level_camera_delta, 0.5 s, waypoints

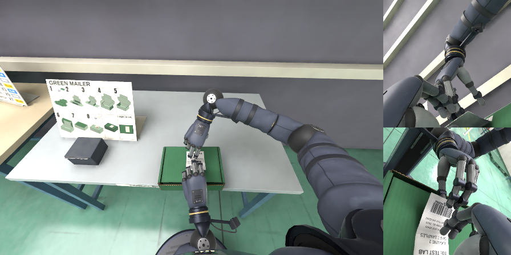R 19 510 331, -14 99 6, -41 0 -91, 66, tips 15 -8 124, 24 72 125, 6 74 125, -10 40 66, -21 39 59. L 16 503 249, -12 44 89, 6 90 -44, 17, tips 15 -31 124, 24 -62 125, 6 -63 125, -10 -40 66, -22 -39 59. Base. Head -10 48. Camera 626, 0 74 67, 100 0 0

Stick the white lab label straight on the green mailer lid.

R494506500500500500491t500500500i500490500m500490500r500500500l500500500 L500500501500500500499t500499501i500500499m500501500r500500500l500500500 B500500500 E500500
